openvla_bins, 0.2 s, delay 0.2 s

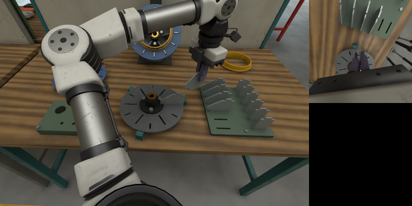R 161 -93 539, 0 68 73, 47 64 -60, 5. Base. Camera 501, 0 -68 -73

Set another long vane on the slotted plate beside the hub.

101 116 139 129 109 109 0 128 128 128
